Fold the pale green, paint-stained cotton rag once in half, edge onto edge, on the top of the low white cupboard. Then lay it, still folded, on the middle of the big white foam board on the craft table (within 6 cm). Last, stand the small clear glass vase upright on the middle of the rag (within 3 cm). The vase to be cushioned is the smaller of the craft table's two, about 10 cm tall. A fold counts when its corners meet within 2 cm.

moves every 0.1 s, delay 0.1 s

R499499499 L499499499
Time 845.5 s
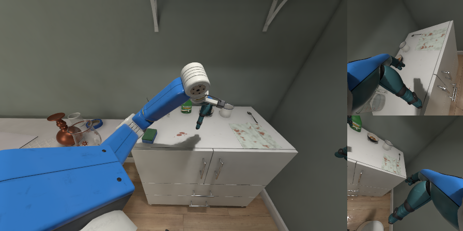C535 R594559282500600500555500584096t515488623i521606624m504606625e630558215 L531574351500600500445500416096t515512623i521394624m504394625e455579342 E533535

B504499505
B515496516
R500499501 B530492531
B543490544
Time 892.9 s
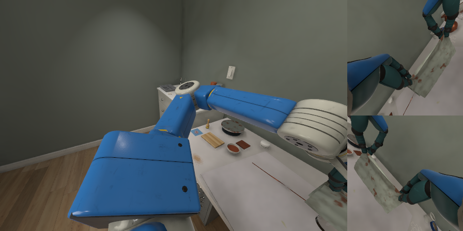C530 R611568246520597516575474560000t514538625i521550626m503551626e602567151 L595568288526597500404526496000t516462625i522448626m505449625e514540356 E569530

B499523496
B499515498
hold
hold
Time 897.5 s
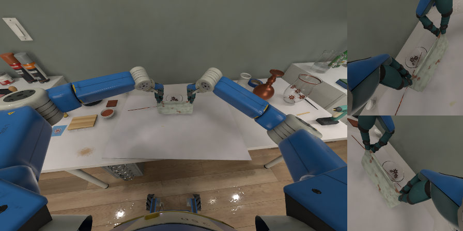C548 R523612379499600501468499595000t514538625i521550626m503551626e594580302 L478612380501600501465501407000t516462625i522448626m505449625e401558307 E500548

R501515493499500500500 L499515492
R500513490e503504495 L499513489
R500511489 L499511489
R500506492 L499506493
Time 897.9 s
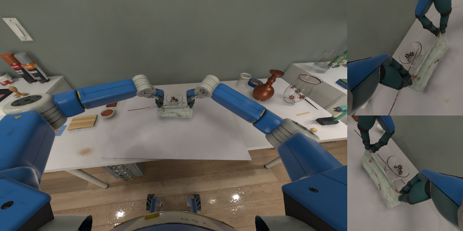C548 R523619377500600500468500595000t514538625i521550626m503551626e595583301 L478619378501600500464501407000t516462625i522448626m505449625e401562306 E500548

L499502497
hold
hold
hold
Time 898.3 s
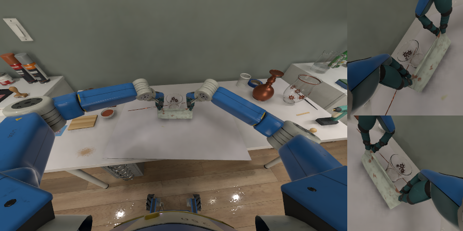C548 R523622375500600500467500595000t514538625i521550626m503551626e596584300 L478622376501600500464501407000t516462625i522448626m505449625e400563306 E500548

hold
hold
hold
R501500499 L500500499
R501506498502500500500 L500506498502500500500
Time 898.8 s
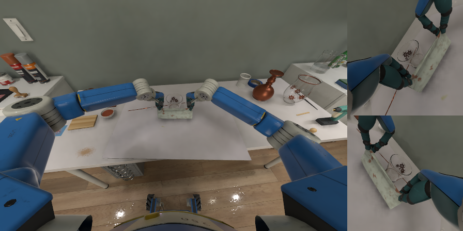C548 R523621376500600500467500595000t514538625i521550626m503551626e596584300 L478622376501600500464501407000t516462625i522448626m505449625e400563306 E500548

R501513496505500501500 L499513496504500499500
R501515490509500503500 L498515491508501497500
R501514483512501504500 L498513485511501496500
R501514476515502505500 L498513479514502494500
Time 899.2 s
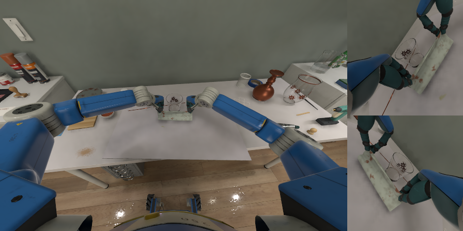C548 R523627373497600509468491594000t514538625i521550626m503551626e597587296 L478627374503600508464509407000t516462625i522448626m505449625e398567303 E500548

R500515472516502505500 L498515475516502493500e480527473
R500518470517502505500 L498519473517502493500
R500519472516501505500 L498520474516502494500
R500518476513501504500 L499518477513502494500
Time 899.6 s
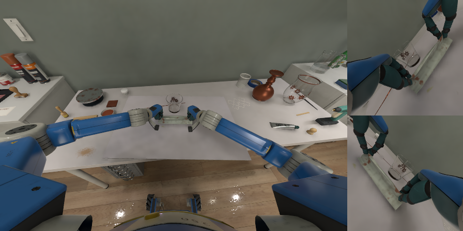C548 R523633365491595529472470591000t514538625i521550626m503551626e603599281 L478633367512596527464530412000t516462625i522448626m505449625e391578293 E500548

R500514481511501503500 L499515482511501495500
R500512485508501502500 L499512486508500497500
R500510487506500502500 L499510487506500498500
R500506492 L500505492
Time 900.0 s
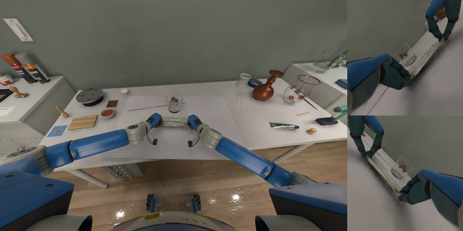C548 R523639358487589544475455585000t514538625i521550626m503551626e604609267 L478640360518589542465545418000t516462625i522448626m505449625e388591281 E500548

hold
hold
hold
L500499499
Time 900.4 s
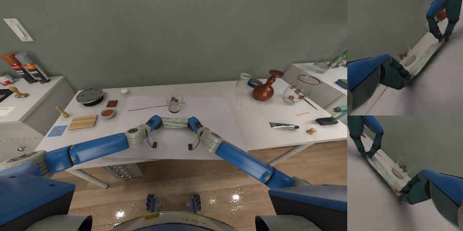C548 R523641356486588546475452584000t514538625i521550626m503551626e603611263 L478641358519588544465548419000t516462625i522448626m505449625e388594278 E500548

hold
R501499499
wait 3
R501497498501500500500t502515495i500491497m501497498 L499497498t500487496i498509497m500501499
R502496497t502504498i500502500m501505500 L499496497t500497498i499499499m499494500
R502495496t501491499i500514501m500514500 L498495496t499509500i499488500m499485501
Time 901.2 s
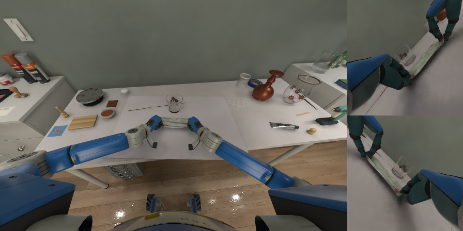C548 R523641356486588546475452584000t514538625i521550626m504551626e603611263 L478641358519588544465548420000t516461625i522448626m505449625e388594277 E500548

R501495496t501487499i499518500m500514499 L498495496t499513499i500483500m500484500
R501495496t500486500m500513500 L499495497t499514500i500486498
R501495496t500492500i500509499m500506500 L499495497t500508500m500495500
R501495496t500498500 L499495496t500503500
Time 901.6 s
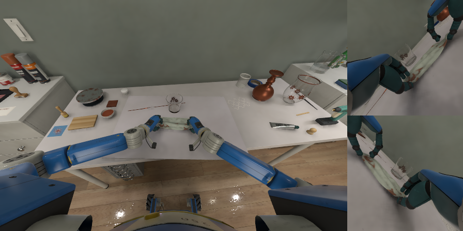C548 R523640354486587547475451584023t515528624i521565626m504565625e604610262 L477640357519588544465548419023t515472624i521434626m504433625e387593277 E500548

R500495496499500500500 L499495496i500499500
R500494498496500499500e504493511 L500494498497500501500
R499493500493501498500e503489519 L501493500493500503500e500483517
R499492502488501497500 L502492502489499505500e502474525
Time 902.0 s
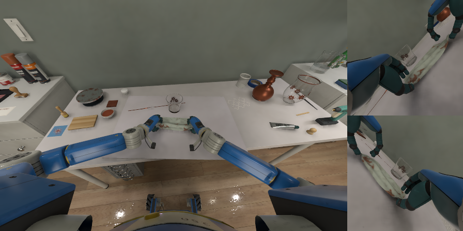C548 R524638353487589545475453585028t515525624i521569625m504568625e606609263 L476638356519588543465547419028t515475624i521431625m504432625e386591278 E500548

R498491503485501496500 L502491503485499506500
R498489503483501495500 L502489503484499507500
R498489502482501495500 L502489502483499507500
R498489502483501495500 L503489502484499507500
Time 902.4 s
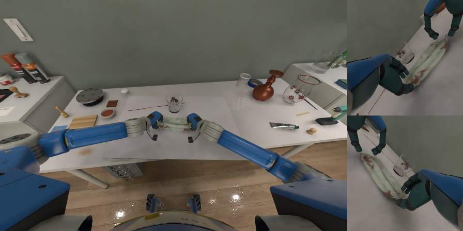C548 R523636354493596526474473593028t515526624i521569625m504568625e605602275 L477635357511596525463528411029t515475624i521431625m504432625e387580288 E500548

R498490502484501496500 L503490501485499506500
R499491502487501497500 L502491501488499505500
R500493501491501498500 L501493501491499504500
R500496500496500498500 L501496500495500502500
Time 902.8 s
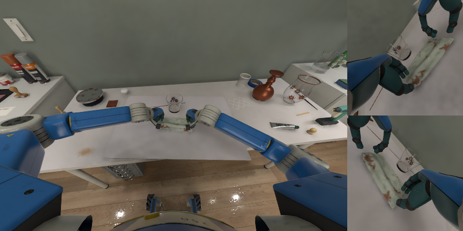C548 R523632354499600504475496597028t515526624i521569625m504568625e601597286 L477632357502600505463505407029t515475624i521431625m504432625e392571297 E500548

R499498499499500499500
hold
hold
hold
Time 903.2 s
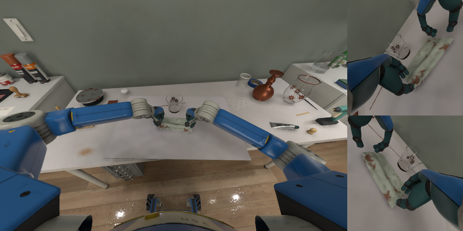C548 R523631354500600500475500597028t515526624i521569625m504568625e600596288 L478631357500600500463500407029t515475624i521431625m504432625e393570298 E500548

hold
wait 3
R501486502t500488500i500511500m500512500 L496491499t500512500i500487500m500487500
R501473505t500476500i500523500m500524500 L491483499t500524500i500475500m500479500
R500460508t500470500i500532500m500533500 L485476500500501500500t500533499i500470500m500470501
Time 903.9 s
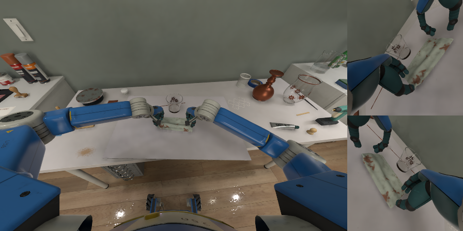C548 R523630354500600500475500597032t515523624i521571626m504571625e600595288 L477630357500600500463500407033t515477624i521429625m504429625e392569298 E500548

R497455512t500475499i500524499m500527500 L480475501500503500500t500526499i500479500m500473500
R492457521500498500500t500483498i500513498 L479477501500508500500t500515498
R486467530499497500500i500505498 L478481502500513500500i500494499e485476489
R480481538500496500500i500504499 L477483503499516500500
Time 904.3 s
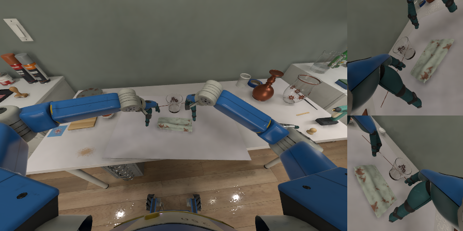C548 R521611362500600500473500596096t515489624i521603625m504606626e597588296 L469620357500600500456500410096t515512623i521397625m504395626e386562294 E500548

R476493542500495500500 L476484503499516500500
R474500543500494500500 L476485502500515500500
R474501543501494500500 L476484503500515500500
R475502543501495500500 L477484503500515500500
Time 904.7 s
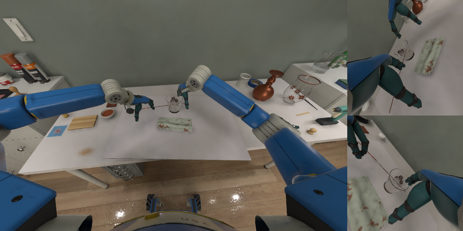C548 R512609377500600499467501594096t515488623i521605624m504606626e585582307 L460615358500600500439500421096t515512623i521396625m504394625e380553288 E500548

R476502542501495500500 L480485502500514500500
R481501534501496501500 L485488501500511500500
R486501524502497501500 L489492500500507500500
R494500512 L495495499500504500500
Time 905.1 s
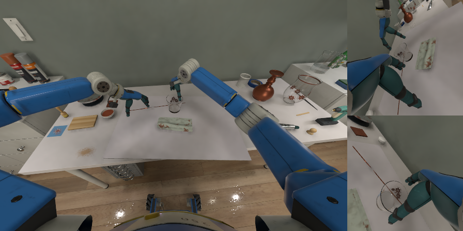C548 R501610395500600498460501592096t515488623i521606624m504606626e569577314 L451609360500600500424500435096t515512623i521396625m504394625e378549284 E500548

hold
R502499499
R502500499500500500500
hold
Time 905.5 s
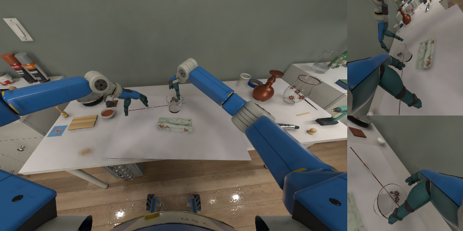C548 R500610398500600500459500591096t515488623i521606624m504606626e566576315 L450608360500600500422500437096t515512623i521396625m504394625e377549284 E500548

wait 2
R501498499i500501500
Rt500494498i500507497m500504498
Rt500486493i500516491m500512493
Rt500480488i500520486m500517488
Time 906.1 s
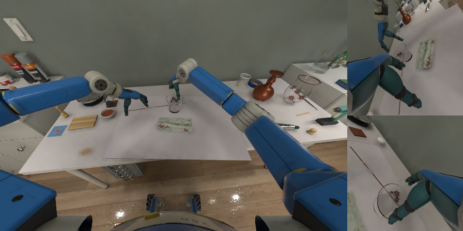C548 R500610398500600500459500591096t515487623i521607624m504607625e566576315 L450608360500600500422500437096t515512623i521396625m504394625e377549284 E500548

Rt501482486i500515488m500516487
Rt502489490i500511489m500512490
Rt501495494m500508493
Rt498498498
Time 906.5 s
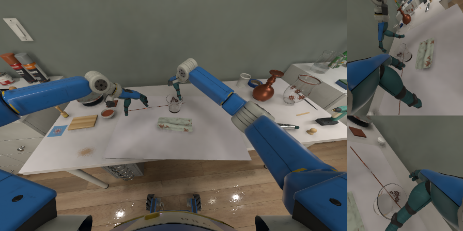C548 R500610398500600500459500591096t516465609i521626610m504626611e566576315 L450609360500600500422500437096t515512623i521396625m504394625e377549284 E500548

Rt499499499i500501499m500502499
hold
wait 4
R501507498t500503503i500496504m500496504
R500516498t500505505i500494505m500495505
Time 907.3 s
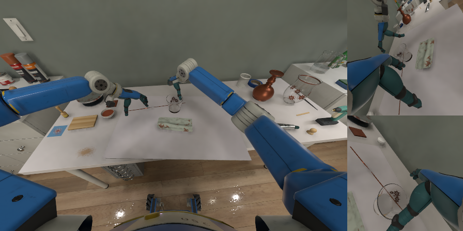C548 R500610398500600500459500591096t516463607i521630607m504630608e566576315 L450609360500600500422500437096t515512623i521396625m504394625e377549284 E500548

R500522498m500495504e499507498
R501521499t499502502i500498501m500499500
R502519499t500502501i500497502m500498501
R501517498t500501500i500499501
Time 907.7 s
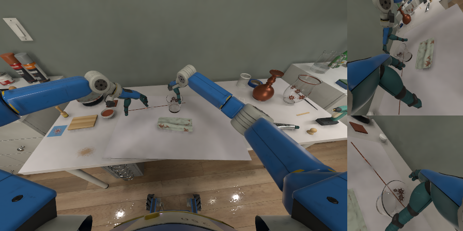C548 R500617397500600500459500591096t516468611i521624612m504625613e566578314 L450608360500600500422500437096t515512623i521396625m504394625e377549284 E500548

R501510498t500501500i500499501m500499501
R501502499t500505503i500496502m500497501
Rt500500501i500501500m501500500
Rm500501500
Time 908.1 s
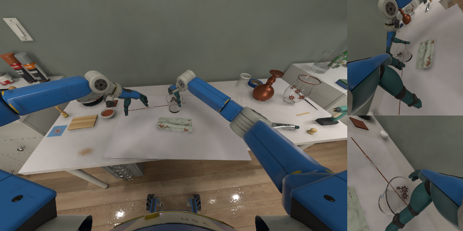C548 R500623397500600500459500591096t515469611i521623613m504624613e566581313 L450608360500600500422500437096t515512623i521396625m504394625e377549284 E500548

hold
Rt500504503i500493505m500495504
Rt500505503
Ri500492505m500494504
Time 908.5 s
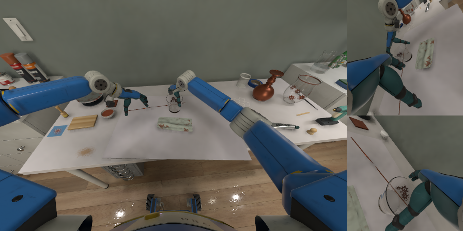C548 R500624397500600500459500591096t515470613i521623614m504623615e566581313 L450608360500600500422500437096t515512623i521396625m504394625e377549284 E500548

Ri500493504m500495504
Rt500502500i500494503m500495503
Rt500502501i500495503m500495503
Rt500503502i500496503m500494503
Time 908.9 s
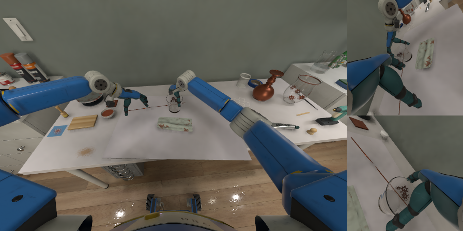C548 R500623397500600500459500591096t516475616i521612620m504616620e566581313 L450608360500600500422500437096t515512623i521396625m504394625e377549284 E500548

Rt500504503i500496503m500495503
Rt500505503i500493503m500495503
Ri500497501m500496503
Rt500504502m500495501
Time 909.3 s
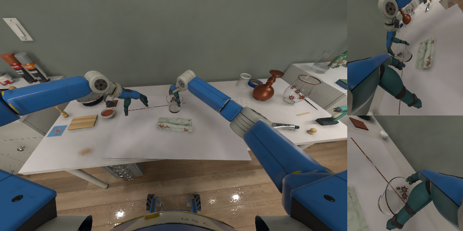C548 R500623397500600500459500591096t515480619i521609623m504610624e566581313 L450608360500600500422500437096t515512623i521396625m504394625e377549284 E500548

Rt500505503m500495501
Rt500503502m500495500
Rt500500499m500494500
Rt500500499m500495500
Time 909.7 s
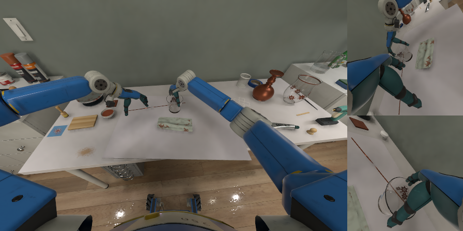C548 R500623397500600500459500591096t515482621i521608623m504604625e566581313 L450608360500600500422500437096t515512623i521396625m504394625e377549284 E500548

Rt500506502i500498501m500499500
Rt500514505i500493502m500498501
Rt500521506i500489503m500496501 L501498499
Rt501523505i500488503m500493500
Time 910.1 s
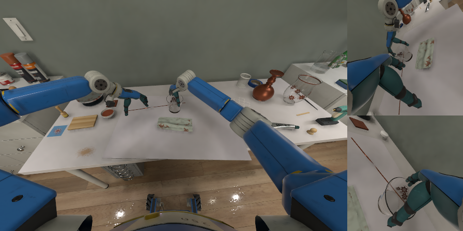C548 R500623397500600500459500591096t515483620i521608623m504601625e566581313 L450608360500600500422500437096t515512623i521396625m504394625e377549284 E500548

Rt501521505m500492501
hold
Ri499489503
hold
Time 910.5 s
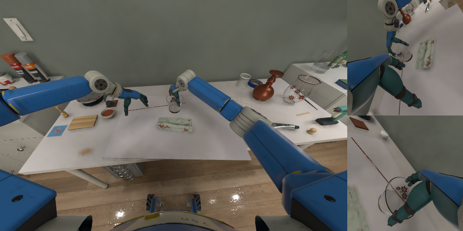C548 R500623397500600499459501591096t515484622i521606624m504602626e566580313 L450608360500600500422500437096t515512623i521396625m504394625e377549284 E500548

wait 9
R500497500
R500491500
R500484499
R501479499
R501478498
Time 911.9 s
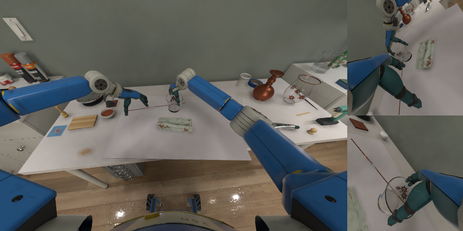C548 R500621397500600499459501591096t515485622i521606623m504602626e566579313 L450608360500600500422500437096t515512623i521396625m504394625e377549283 E500548

R501480498
R501485498
hold
R501496499
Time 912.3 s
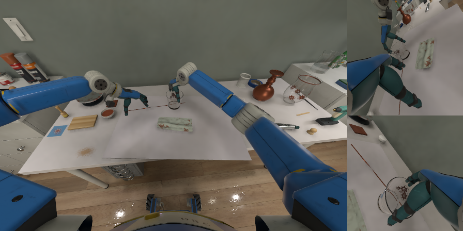C548 R500614397500600500459500591096t515485622i521606623m504602626e566577314 L450608360500600500422500437096t515512623i521396625m504394625e377549284 E500548

hold
hold
hold
hold
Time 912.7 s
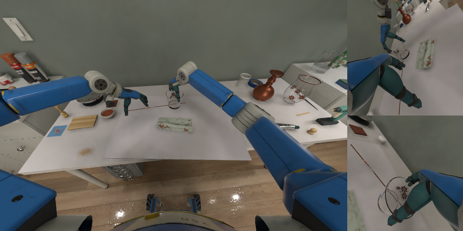C548 R500613397500600500459500591096t515485622i521606623m504602626e566577314 L450608360500600500422500437096t515512623i521396625m504394625e377549284 E500548

hold
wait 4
R501497488
R501497476
R502497465
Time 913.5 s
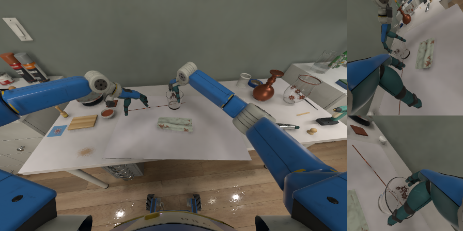C548 R500613394500600500459500591096t515485622i521606623m504602626e568577314 L450608360500600500422500437096t515512623i521396625m504394625e377549283 E500548

R503498459
R503498457t499520504i499488503m501492500
R502498456
R501499459e517508490
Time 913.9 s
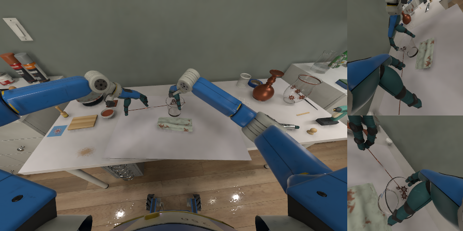C548 R501613380500600500459500591096t515485622i521606623m504602626e577583309 L450608360500600500422500437096t515512623i521396625m504394625e377549284 E500548

R501503463
R501510474
R502515486
R501514495
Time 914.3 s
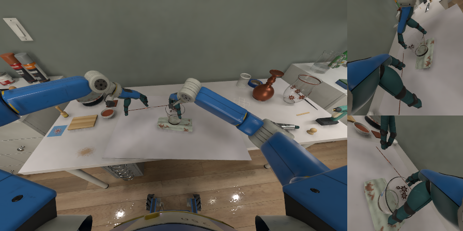C548 R501616366500600500459500591096t515486622i521607623m504602625e583587305 L450608360500600500422500437096t515512623i521396625m504394625e377549284 E500548

R500510498
R500507499
R501505499
R501503499
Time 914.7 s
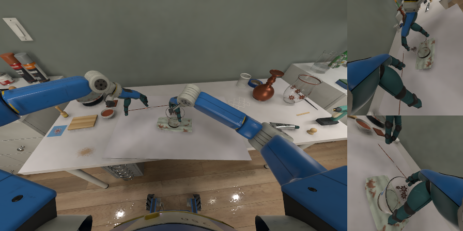C548 R501621365500600500459500591096t515486622i521607623m504603625e583590303 L450608360500600500422500437096t515512623i521396625m504394625e377549284 E500548

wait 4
Rt499518504
hold
hold
R501499499t500515504i500490503m500493501
Rt500506501i500496501m500497500
Rt500499500i500501499m500501500
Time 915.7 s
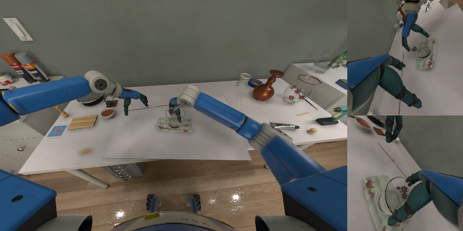C548 R501622365500600500459500591096t515485622i521606623m504602625e583591303 L450608360500600500422500437096t515512623i521396625m504394625e377549284 E500548

Rt500498499i500503498m500503500
Rt500496499i500505497m500505499
Rt500491495i500517489m500516492
R501499499t501483489i500519486m500523485
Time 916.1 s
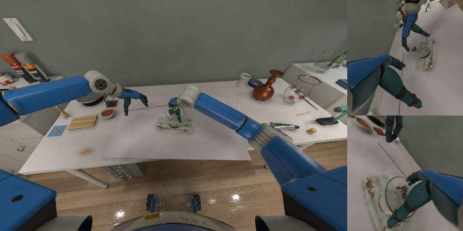C548 R501623365500600500459500591096t515481620i521611621m504607625e583591303 L450608360500600500422500437096t515512623i521396625m504394625e377549284 E500548

Rt500483486i500516488m500518487
Rt502489490m500512490
Rt500496495
Rt498500499
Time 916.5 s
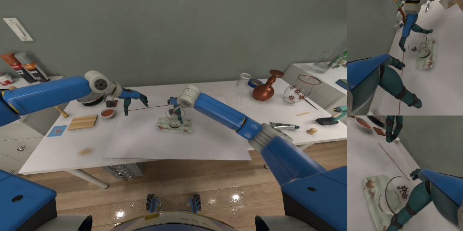C548 R501623365500600500459500591096t516464608i521629607m504628610e583591303 L450608360500600500422500437096t515512623i521396625m504394625e377549284 E500548

hold
Rt500500499
Rt501500499
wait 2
R501497499
R501489499
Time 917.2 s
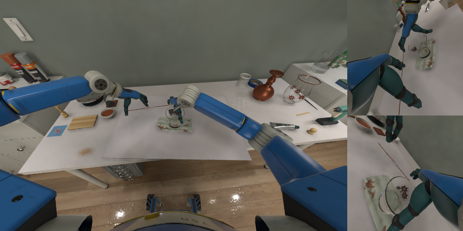C548 R501623365500600500459500591096t515464606i521630607m504630608e583591303 L450608360500600500422500437096t515512623i521396625m504394625e377549284 E500548

R501478499
R501470499
R502468498
R507467496
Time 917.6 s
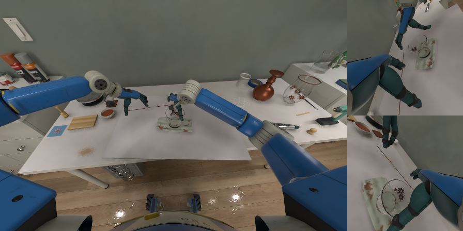C548 R501616365500600500459500591096t515464606i521630607m504630608e583588305 L450608360500600500422500437096t515512623i521396625m504394625e377549284 E500548

R514470493
R527474488
R540481483
R547486480
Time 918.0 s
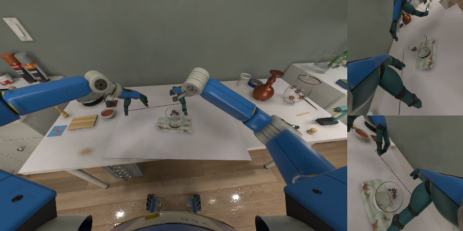C548 R507603362500600500459500591096t515464606i521630607m504630608e588583305 L450608360500600500422500437096t515512623i521396625m504394625e377549284 E500548

R550487478e542492474
R548488479
R545489480
R536492484
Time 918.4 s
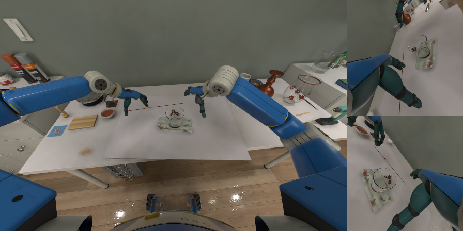C548 R526598354500600500459500591096t515464606i521630607m504630608e605580294 L450608360500600500422500437096t515512623i521396625m504394625e377549284 E500548

R526494488
R514496493
hold
hold
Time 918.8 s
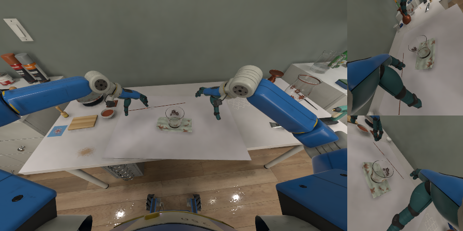C548 R538596349500600500459500591096t515464606i521630607m504630608e614578286 L450608360500600500422500437096t515512623i521396625m504394625e377549284 E500548

hold
hold
hold
hold
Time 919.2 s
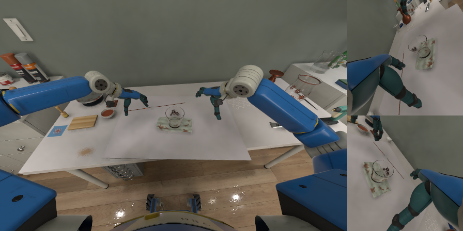C548 R538596349500600500459500591096t515464606i521630607m504630608e614578286 L450608360500600500422500437096t515512623i521396625m504394625e377549284 E500548

hold
hold
hold
hold
